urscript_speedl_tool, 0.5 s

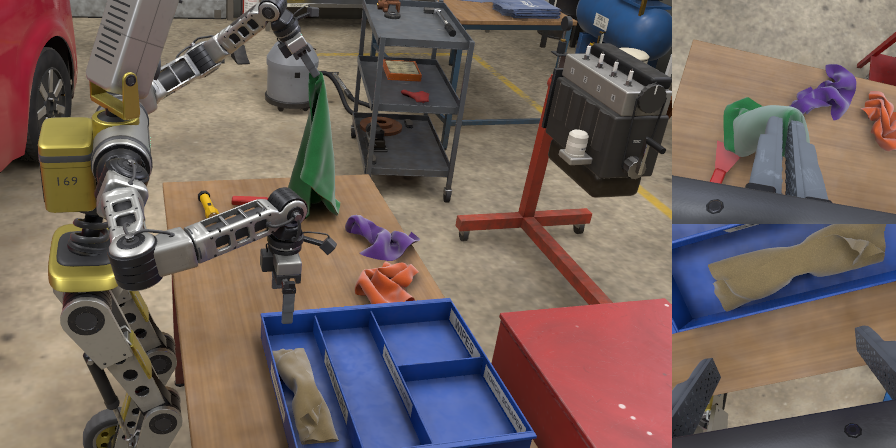R -41 898 1282, 0 100 0, 23 0 -97, 110. L -10 672 2030, 55 82 13, 23 0 -97, 5. Base. Camera 1130, 4 49 87, 100 -7 0

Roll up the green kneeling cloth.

speedl(in_tool([0.000, 0.000, 0.000, 0.00, 0.00, 0.00]), a=5) # right
rq_move(0) # right
speedl(in_tool([0.000, 0.000, 0.000, 0.00, 0.00, 0.00]), a=5) # left
rq_move(239) # left
set_base([0.000, 0.000, 0.000])
